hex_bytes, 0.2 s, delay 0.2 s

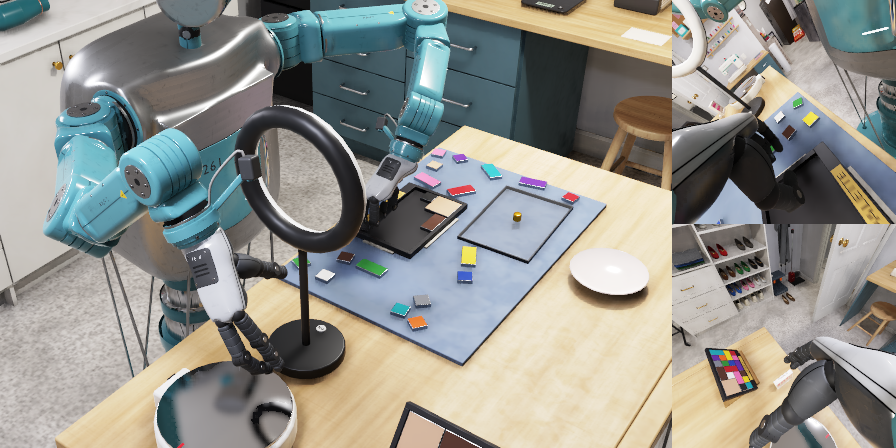R -79 681 799, 56 76 34, -5 44 -90, 96, tips 15 -12 123, 21 106 124, 4 106 125. L 69 958 1393, -3 100 3, 58 -1 81, 20, tips 17 -22 107, 17 -72 108, 6 -44 74. Base. Camera 1010, -1 57 82, 100 1 0

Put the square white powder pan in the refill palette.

80080080080080080000080080080080080080080080080083156D83B8107E87FACA6800800800800800800800800800800800800
